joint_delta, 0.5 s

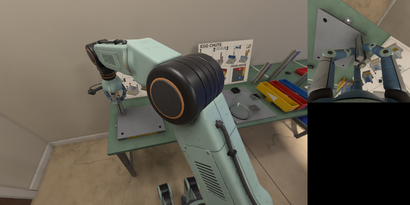R joints -32 28 67 -7 74 34, 501 293 138, 3 0 -100, 100 -1 3, 25, tips 0 -16 141, 22 6 145, -22 6 145. Torso joints 145. Base. Head -12 48. Camera 61 194 574, 65 -14 -74, -21 -98 0

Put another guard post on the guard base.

R500501500500500500530t500481505i509512501m491512501 B500500500 E501500
